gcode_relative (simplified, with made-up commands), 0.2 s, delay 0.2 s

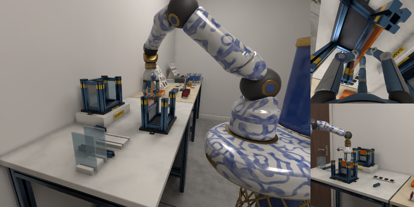R 346 -394 150, 0 1 -100, 86 -51 0, 11, tips 0 -10 148, 14 9 148, -12 8 148. Base. Camera 495 427 355, -20 -94 -28, -98 21 1

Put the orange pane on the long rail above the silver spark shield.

G91 G1 X9.0 Y12.6 Z23.9 A-0.1 B0.0 C3.4 S17.5
M100 (thumb) 0.0 -2.7 1.0
M100 (index) 1.6 1.3 0.1
M100 (middle) -1.5 1.3 0.1
